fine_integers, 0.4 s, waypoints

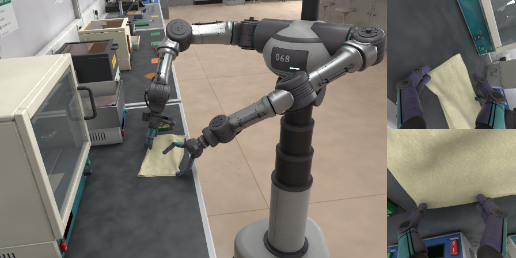R 369 -352 15, 13 -20 -97, 88 48 2, 70, tips 0 -41 96, 8 40 97, -8 40 97. L 458 -178 38, 64 -58 -50, -8 -70 71, 60, tips 0 36 96, 8 -35 97, -8 -35 97. Camera 1039 396 569, -68 -57 -47, -62 78 -6
36886,-35160,1463,14998,25081,-1575,6981,0,-4115,9612,760,4000,9690,-760,3992,9679,45810,-17751,3813,22046,2516,8478,5979,0,3600,9617,760,-3504,9673,-760,-3513,9678

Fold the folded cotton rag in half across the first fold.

36964,-35194,2385,14993,25078,-1571,6738,0,-3915,9612,760,3900,9690,-760,3792,9679,45694,-17626,4474,22045,2514,8478,5977,0,3619,9614,760,-3533,9670,-760,-3533,9670
